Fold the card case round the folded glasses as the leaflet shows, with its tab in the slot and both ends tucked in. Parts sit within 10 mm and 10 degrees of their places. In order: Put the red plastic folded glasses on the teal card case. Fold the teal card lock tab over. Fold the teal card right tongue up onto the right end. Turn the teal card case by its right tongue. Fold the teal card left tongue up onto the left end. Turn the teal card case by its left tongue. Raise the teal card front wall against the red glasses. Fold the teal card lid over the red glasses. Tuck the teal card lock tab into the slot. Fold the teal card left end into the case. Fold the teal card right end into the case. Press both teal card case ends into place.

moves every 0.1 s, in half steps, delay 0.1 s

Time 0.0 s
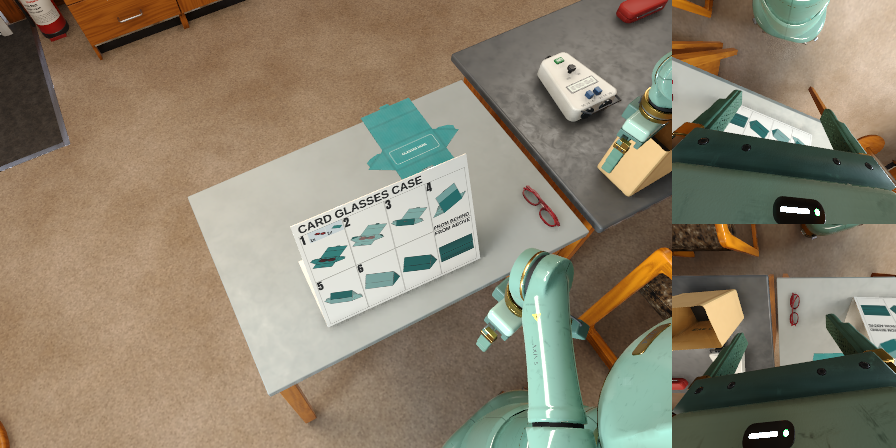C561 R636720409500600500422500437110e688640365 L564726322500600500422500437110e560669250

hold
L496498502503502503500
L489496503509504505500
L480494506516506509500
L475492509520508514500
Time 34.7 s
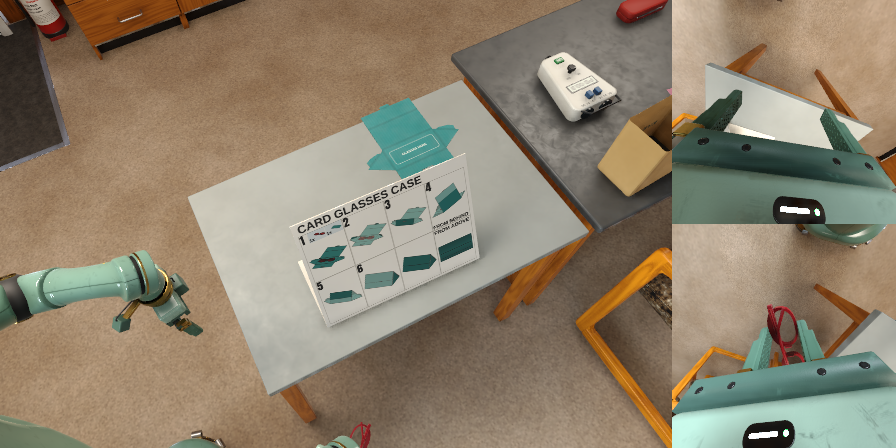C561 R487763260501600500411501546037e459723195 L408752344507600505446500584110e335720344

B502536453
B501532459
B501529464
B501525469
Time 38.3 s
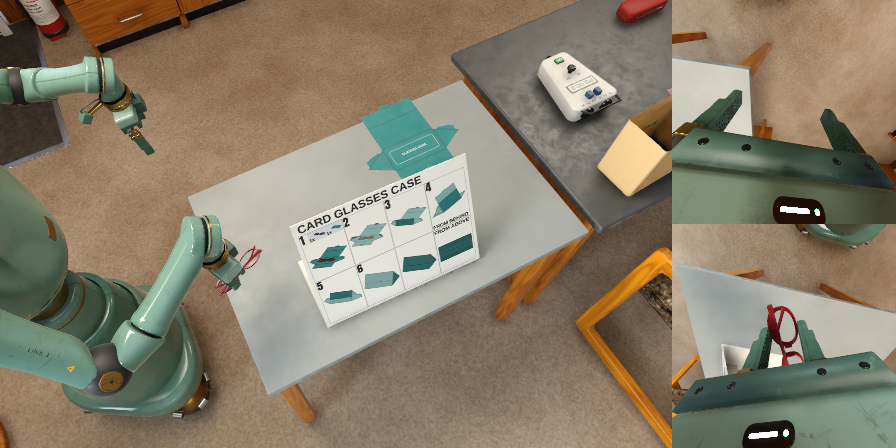C561 R422763366501600499422501563037e381723310 L361752463508600503464500593110e289720480

B500541501
B500537501
B500532500
B500528500
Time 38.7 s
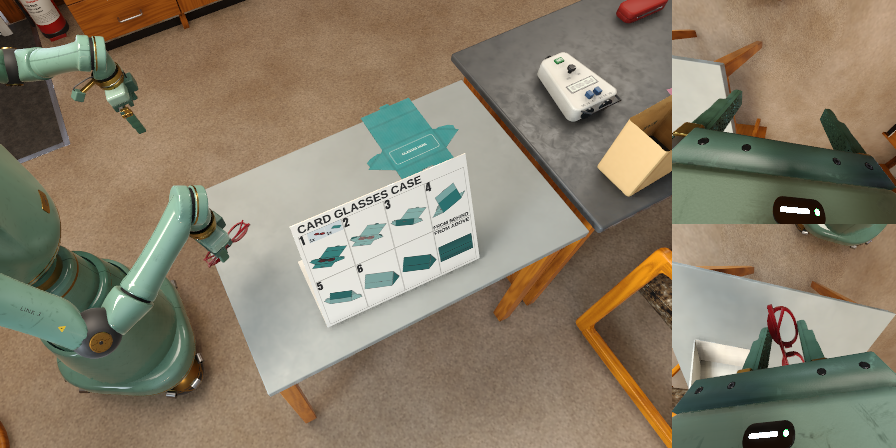C561 R415763382501600499422501563037e374723325 L353752479508600503464500593110e281720495

B500523500
B500518500
B500513500
B500508500
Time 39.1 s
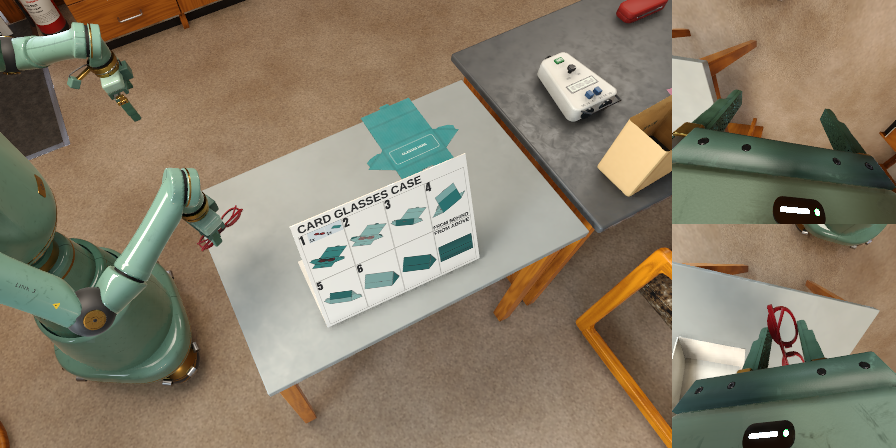C561 R411763390501600499422501563037e370723332 L349752487508600503464500593110e278720502

hold
B500503497
B500507492
B500511486
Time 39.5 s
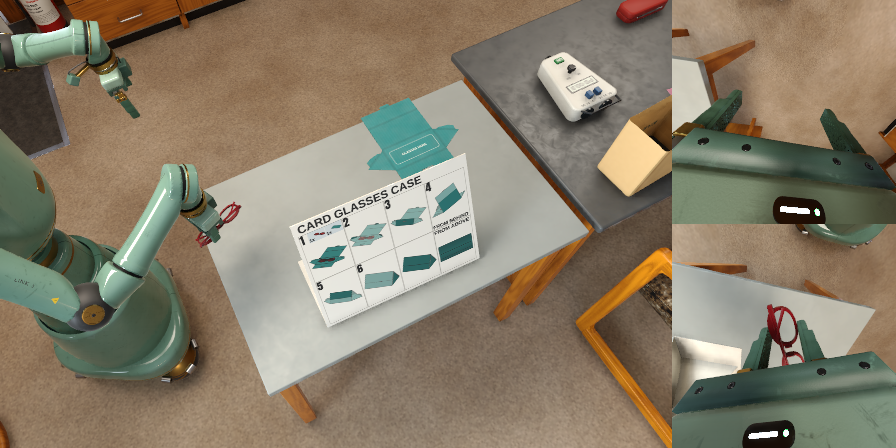C561 R410763390500600500422501563037e368723333 L349752488508600504464500593110e278720504

B500515480
B501519475
B501524470
B501528465
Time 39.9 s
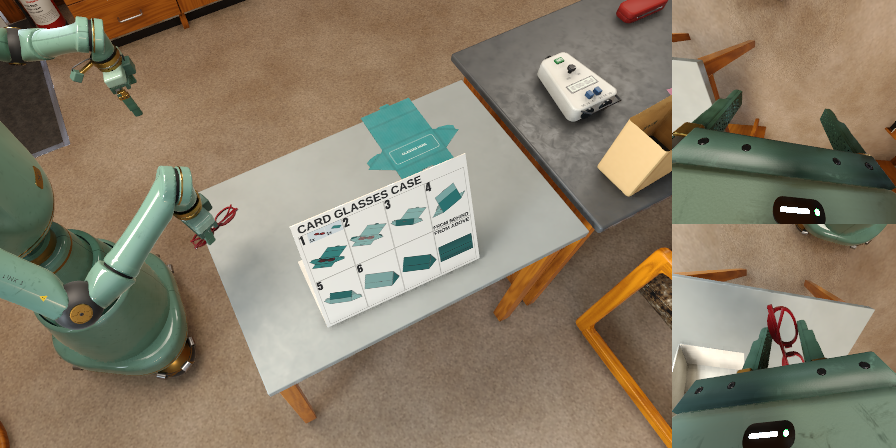C561 R406763389500600499427501568037e360723335 L352752491508600503470500596110e283720512

B501532459
B501535455
B502539450
B502543446
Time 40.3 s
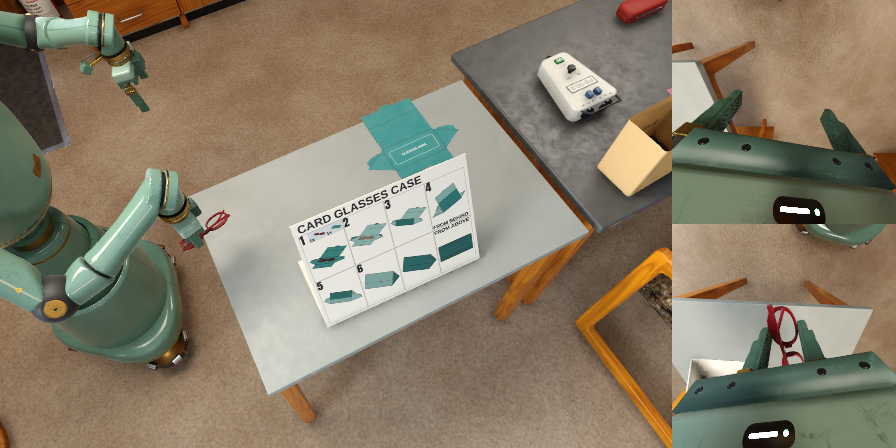C561 R398763387500600499438501578037e346723339 L359752495509600502485500599110e293720526

B502546442
B503548439
B503551435
B503553432
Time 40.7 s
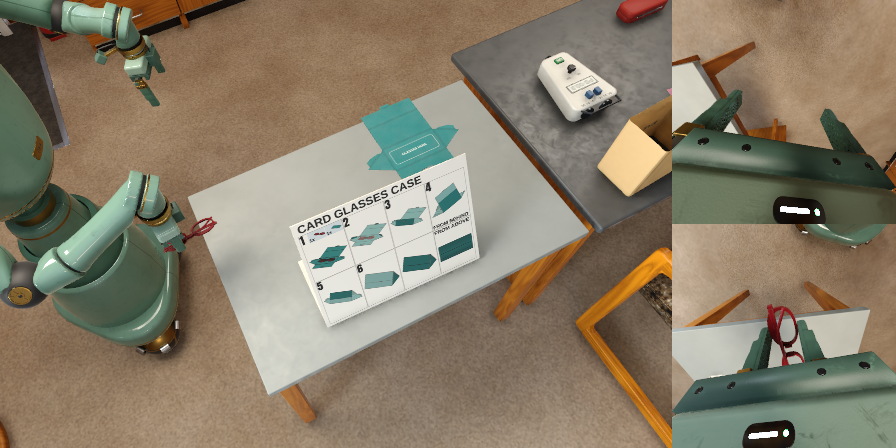C561 R389763386500600499451501587037e327723349 L368752499509600500501500600110e310720542

B504555431
B504557428
B504558426
B504559426
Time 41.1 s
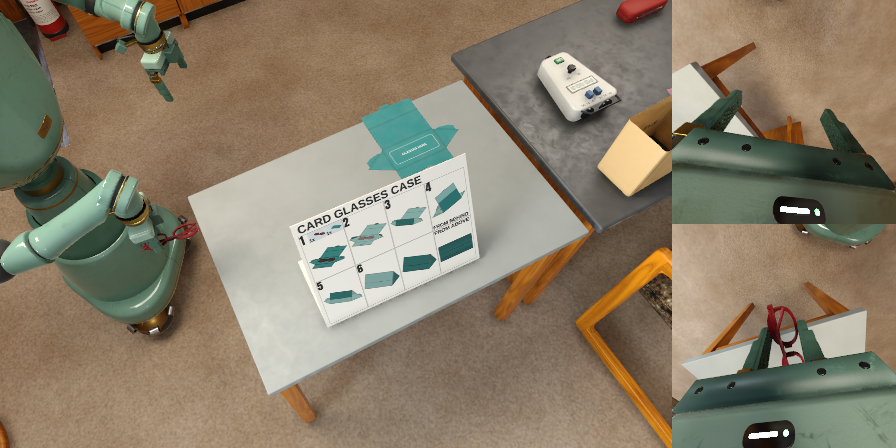C561 R376763387500600499471501596037e308723364 L380752502509600498522500597110e333720556

B504560424
B504560424
B504560423
B504559424
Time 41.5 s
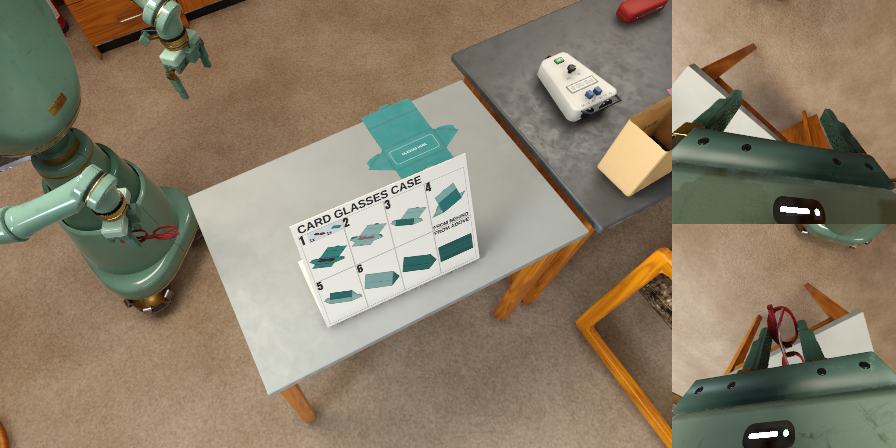C561 R364763392500600499494501600037e292723385 L394752503508600496544500590110e360720566

B504560424
B504558426
B504557428
B503555430
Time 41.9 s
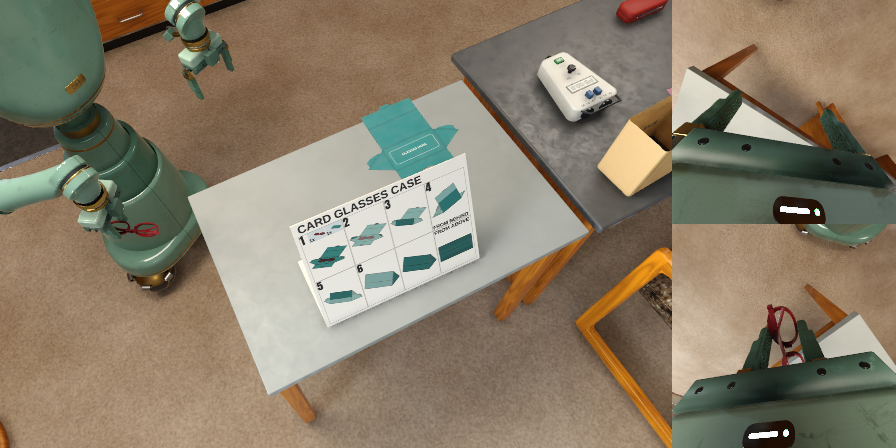C561 R352762398500600499517501599037e281723408 L407752499507600494564500577110e389720569

B503553433
B503552435
B503549438
B503546442
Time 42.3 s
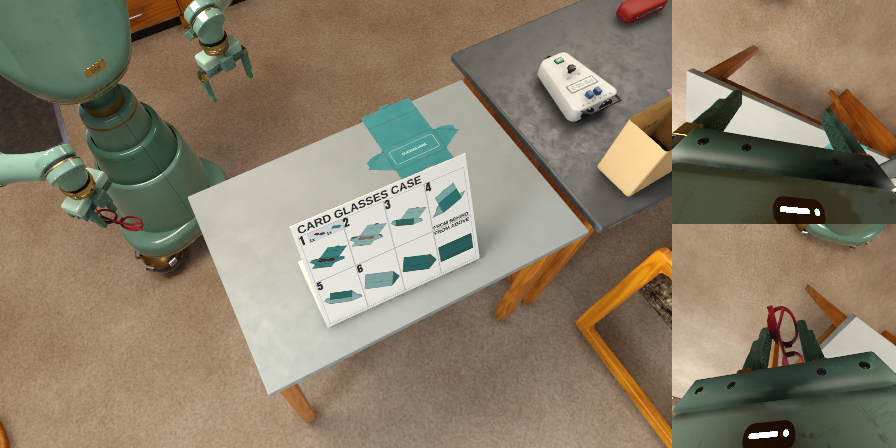C561 R344763406500600499536501593037e276723430 L418752494506600493578500563110e414720566

B502543445
B502540449
B502536454
B501533459
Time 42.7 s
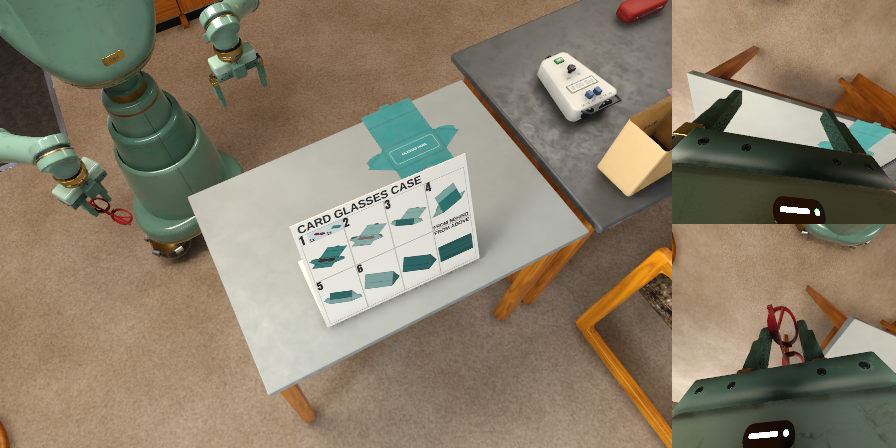C561 R338762415499600499552501585037e275723447 L427752488504600492588500548110e432720560

B501529463
B501525468
B500521474
B500516480
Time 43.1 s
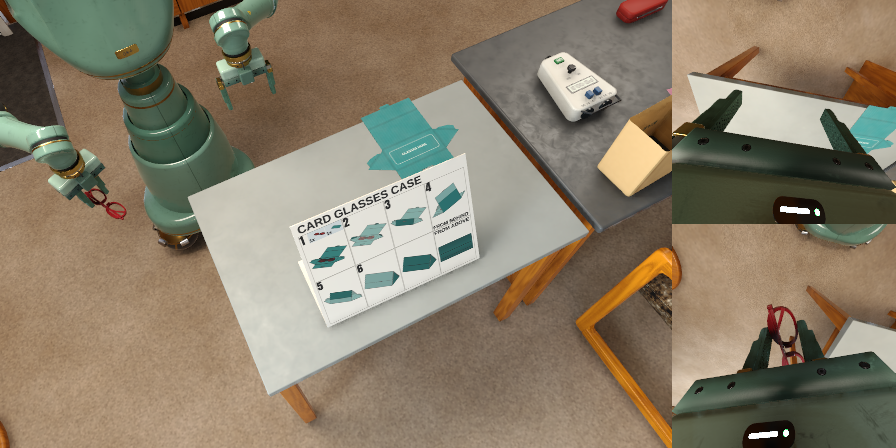C561 R336763419499600499560501580037e276723459 L431752484504600492592500539110e444720555

B500512485
B500508490
hold
B501503499
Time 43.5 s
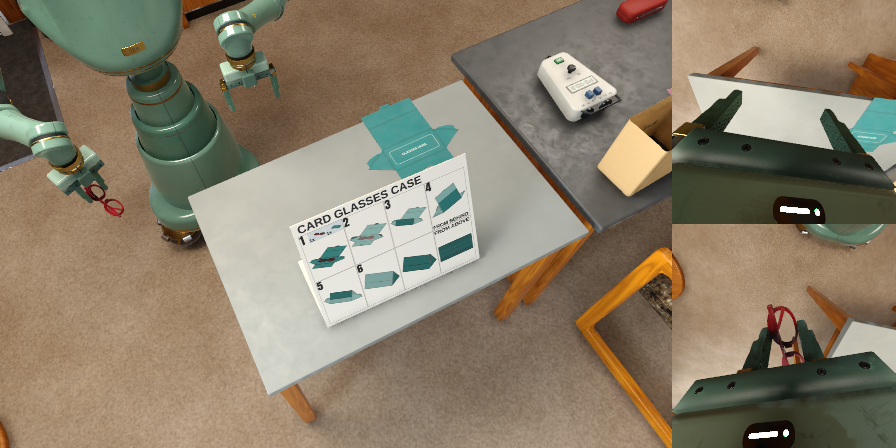C561 R335763421499600499563501578037e277723462 L432752482503600492593500536110e448720553

B501507500
B502513500
B503520501
B503526501
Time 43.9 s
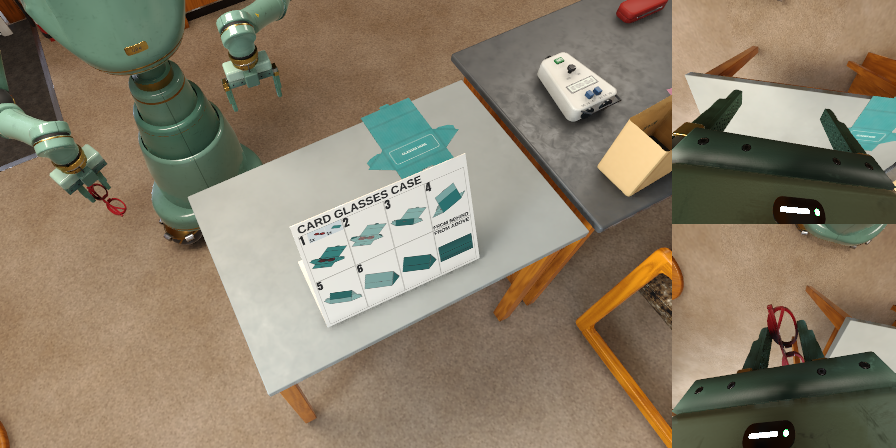C561 R338763423500600500563501577037e282723464 L436752483504600492593500536110e453720555

B504530500
B505535500
B506541500
B507546501
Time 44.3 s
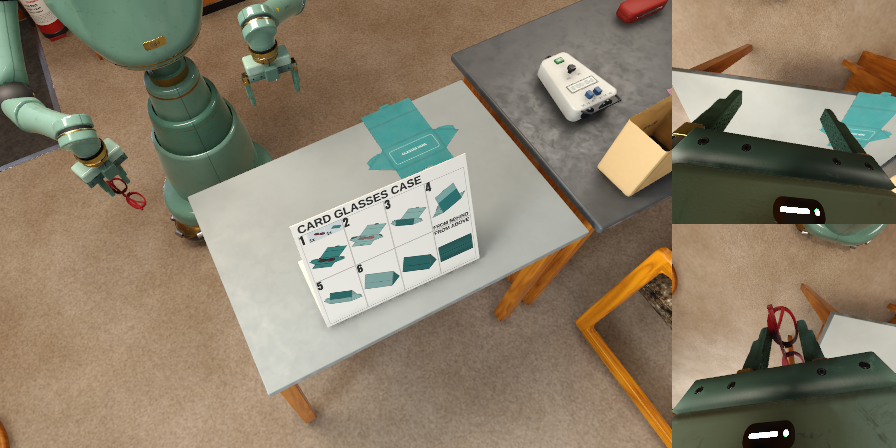C561 R352763427500600500563501578037e297723469 L450752488504600492593500536110e468720560

B507550501
B507554500
B508557500
B509559501
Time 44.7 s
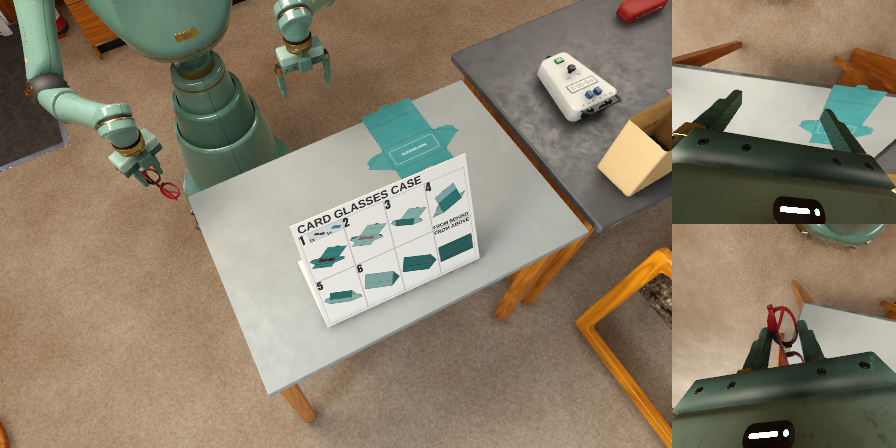C561 R374763434499600500563501578037e320723476 L472752495504600492593500536110e490720568

B509562501
B509563501
B509564501
B509565501
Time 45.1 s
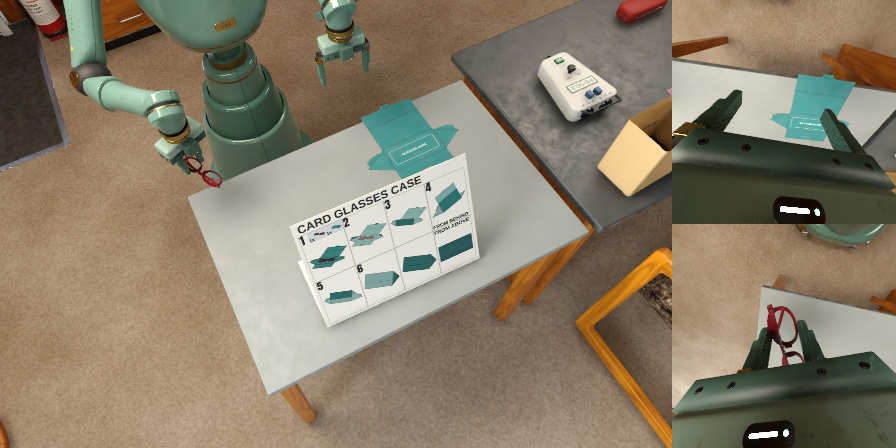C561 R401763443499600500563501578037e346723484 L498752504503600492593500536110e516720577

B509565500
B509564500
B509563501
B508561501
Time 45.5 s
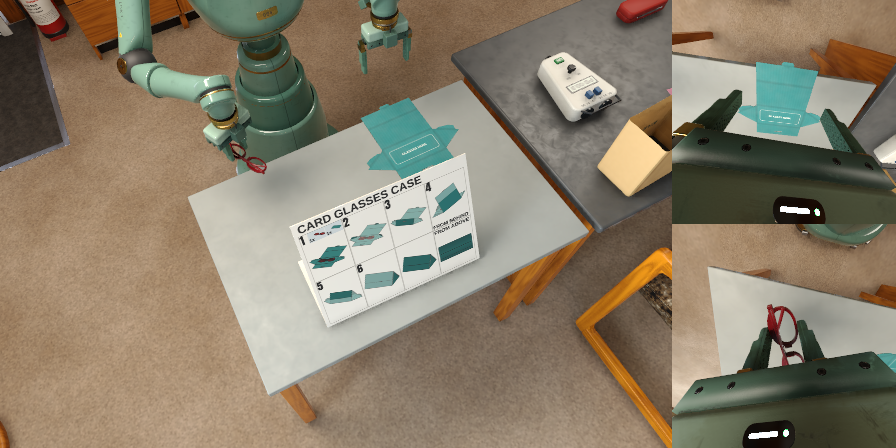C561 R431763453499600499563501578037e373723493 L529752515503600492593500536110e543720586

B508560501
B508556501
B508553500
B507550500
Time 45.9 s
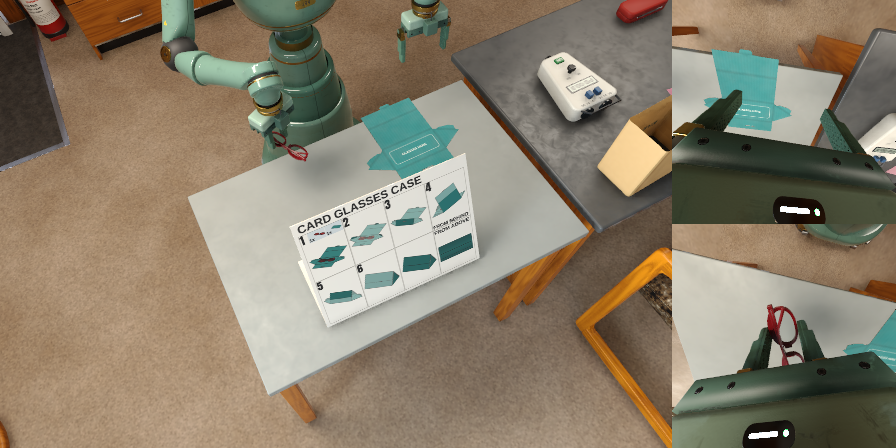C561 R453763460499600499562501578037e397723501 L550752522503600492593500537110e567720594

B506544501
B506540501
B505536500
B504530500
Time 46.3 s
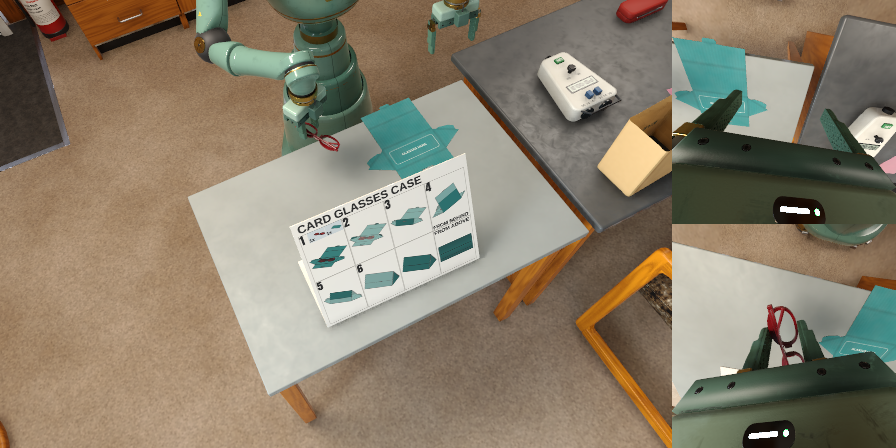C561 R473763467499600499562501578037e415723507 L570752529503600492593500537110e584720600

B503524500
B503519500
B502513500
B501507500
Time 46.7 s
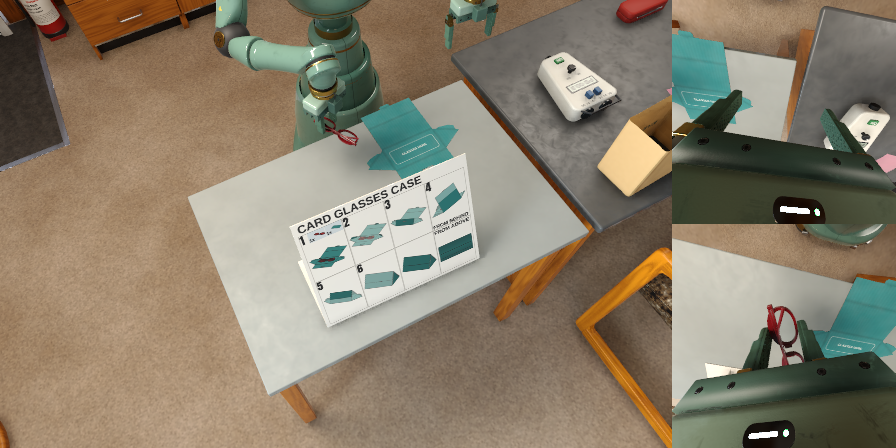C561 R481763469499600499562501578037e423723510 L578752531503600492593500537110e593720603

hold
hold
hold
hold
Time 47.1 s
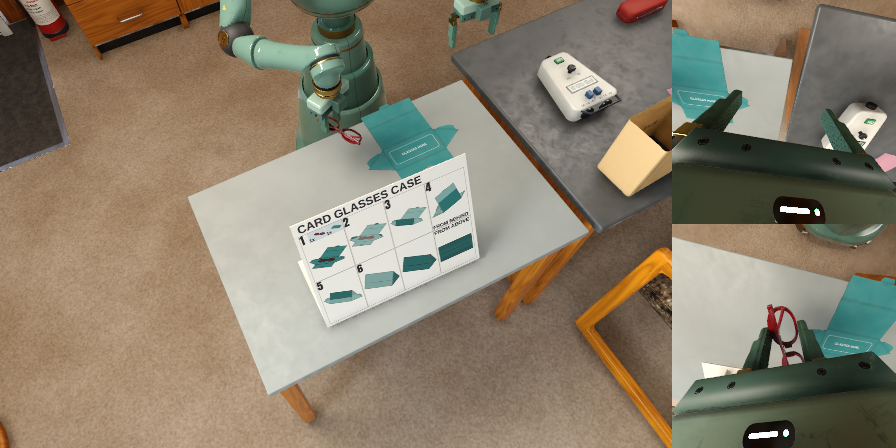C561 R482763470499600500562501578037e424723510 L579752532504600492593500537110e593720603

hold
R500504500e493496490 L500504500e517490500
R500516500e478492474 L497516500e545474499
R500532500e469496463 L500532500e559474496
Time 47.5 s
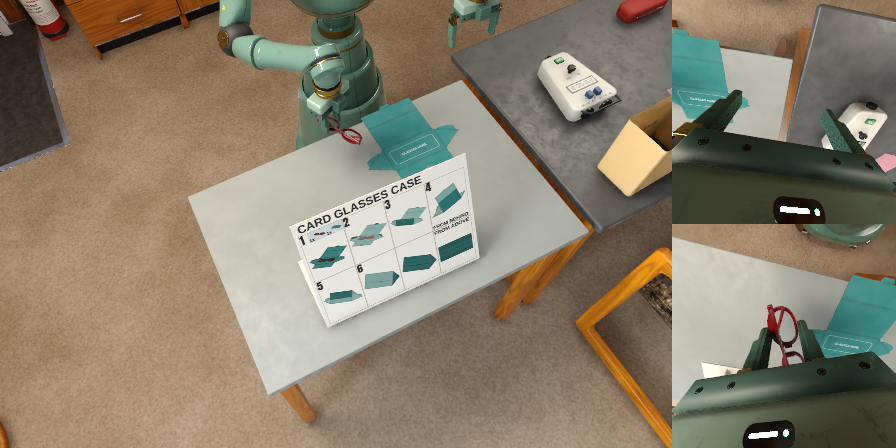C561 R482764470499600499562501578037e422722507 L579753532504600492593499537110e597718603

R500546500e471504461 L501546501e555484494
R499554501e476510467 L500554500e542498493
R499546501e482516472 L499546501e531508494
R499538501e488518475 L499538501e524514492
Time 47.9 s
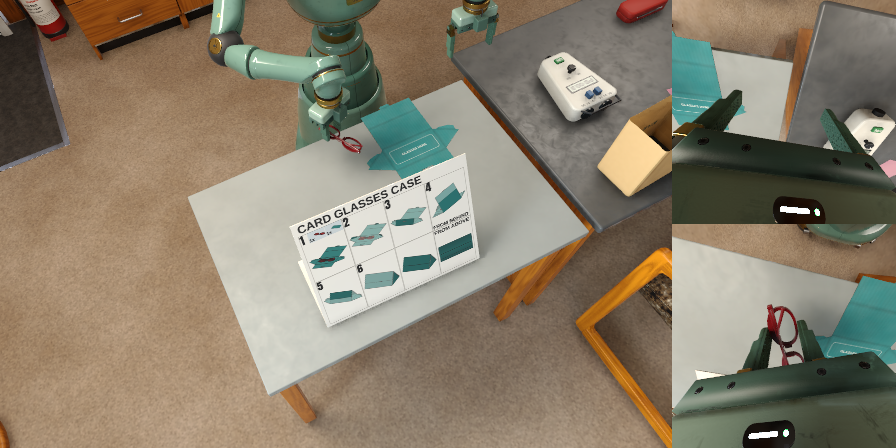C561 R482774470499600499562501578037e416725500 L579764532504600492593499537110e607717601

R501536501e489518476 L499536501e521516492
R500538500e491518475 L500538500e521516492
R500536500e489516473 L500536500e521514490
R500526500e489510471 L500526500e522510488
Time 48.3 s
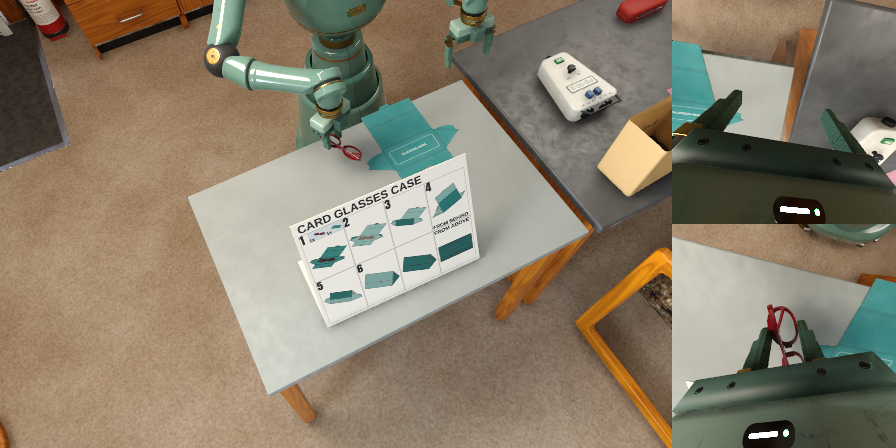C561 R482784470499600499562501578037e414729495 L579774532504600492593500537110e611721600

R499510501e491496475
Le510492495
hold
L500500503
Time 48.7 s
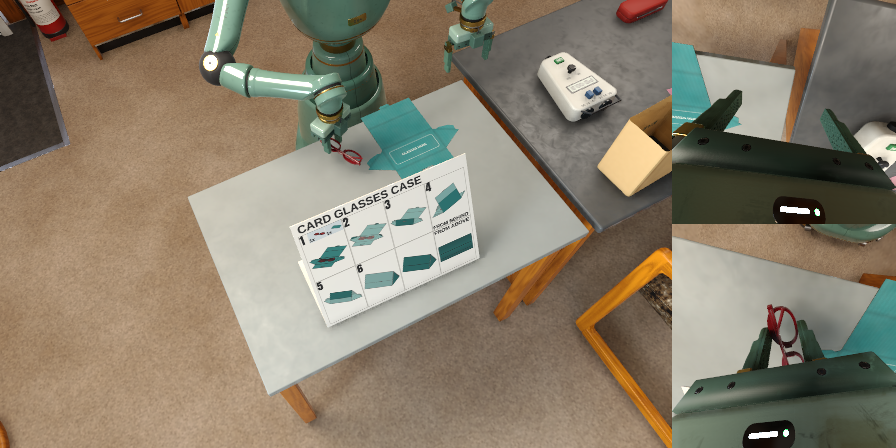C561 R482785470499600499562501578037e413728492 L579775532504600492593500537110e614720598

hold
R501500499
R508500500500494500500
R518500501500488500500
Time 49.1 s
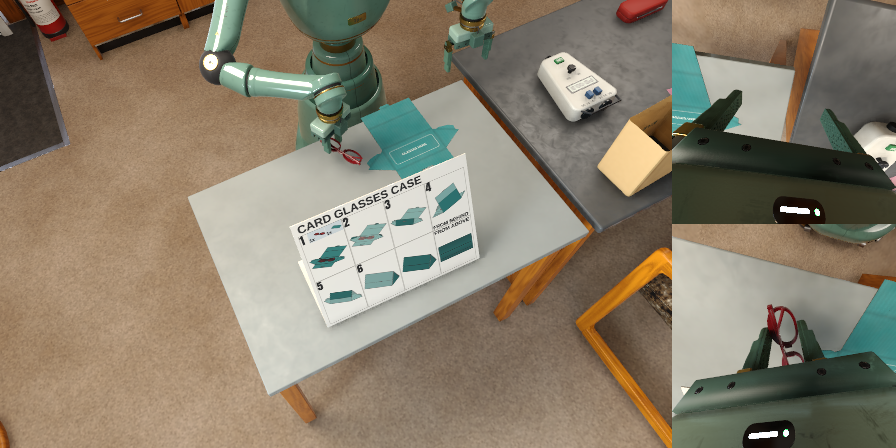C561 R482785470499600500561501579037e414728491 L579775532504600492593500537110e614720598

R530502501500480500500
R540504499500472500500
R544504500500470500500
R545504502499470499500
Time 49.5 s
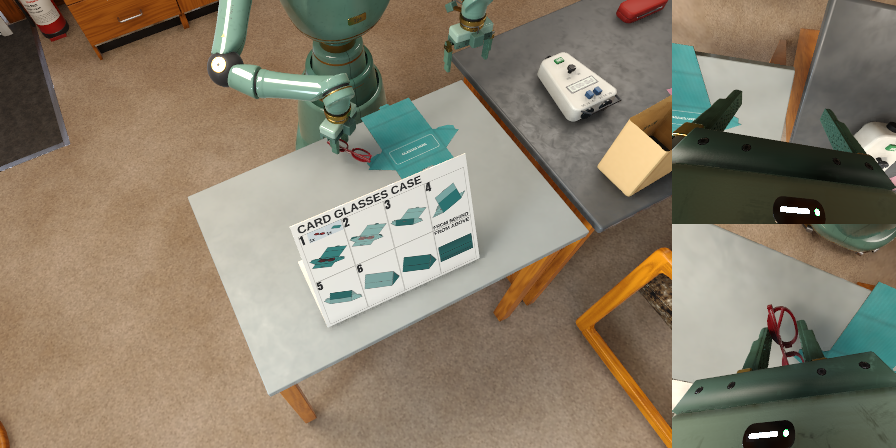C561 R490786469499600500545500589037e421730490 L579775532504600492593500537110e614720598

R545504499499470499500
R547504497500470500500
R545504499500470500500
R544504500499470499500
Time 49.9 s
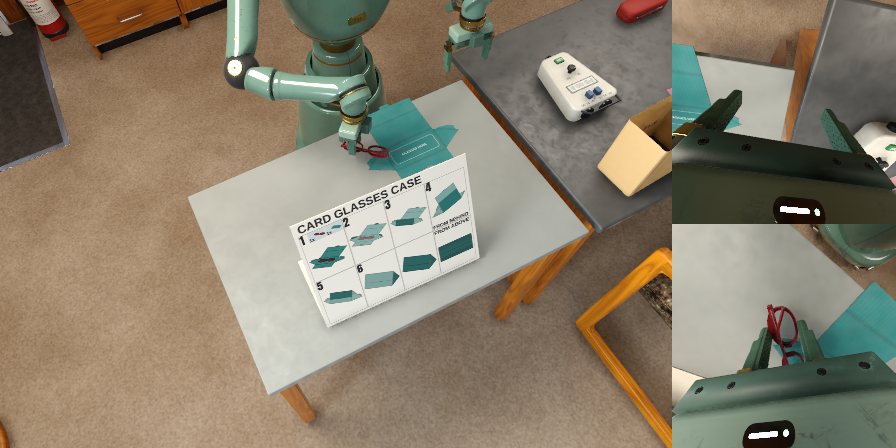C561 R499787469499600500526500597037e431731489 L579775532504600492593500537110e614720598

R545502499499470499500
R549500497499470499500
R548502499500468500500
R544502500500470500500
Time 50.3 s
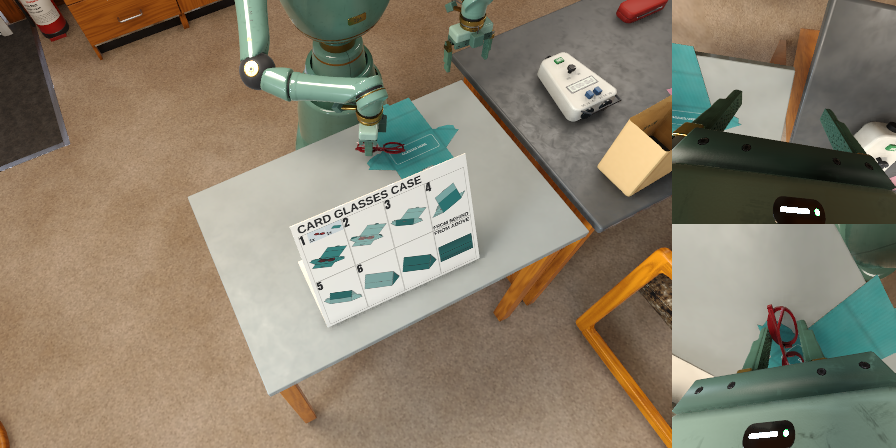C561 R510788469500600500503500600037e442731489 L579775532504600492593500537110e614720598

R544502500499470499500
R544506500499470499500
R545506499499470499500
R547504500500470500500
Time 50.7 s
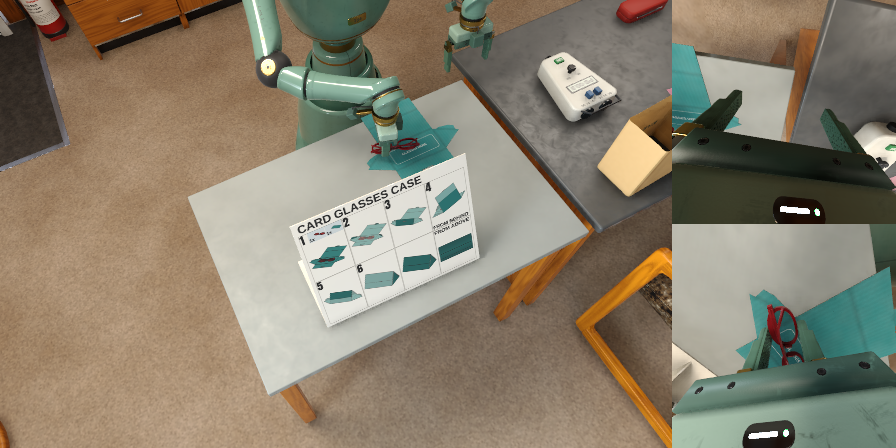C561 R519789469500600500480500598037e452731491 L579775532504600492593500537110e614720598

R544504500500470500500
R544504500499470499500
R534508502499478499500
R521512504499488499500
